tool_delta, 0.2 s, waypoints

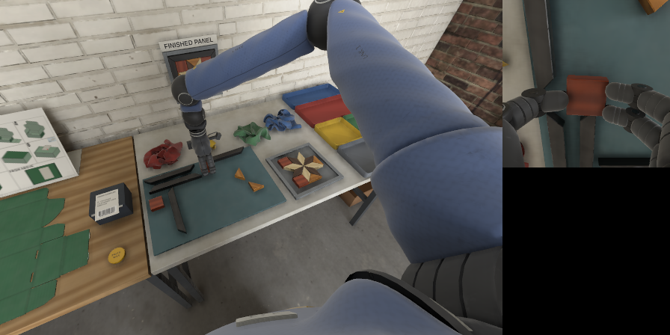R -196 678 615, 0 100 0, 39 0 -92, 41, tips 0 -32 159, 15 31 160, -15 31 160. Camera 1531, 0 75 67, 100 0 0

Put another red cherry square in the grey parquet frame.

R509501493500500500485t500511495i500492497m500492497
